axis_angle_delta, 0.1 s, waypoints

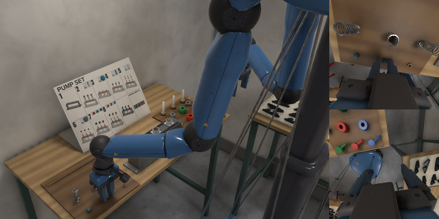R 300 -350 982, 0 0 -100, 0 -100 0, 94. L 382 396 828, 0 0 -100, 0 -100 0, 24. Base. Camera -261 859 1710, 53 -64 -55, -76 -65 2

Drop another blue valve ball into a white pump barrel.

right position: 0.0 0.0 0.0
left position: 0.0 0.0 -0.3; rotation: 0.37 -0.93 0.05 0.2
base: 0.0 0.0 0.0
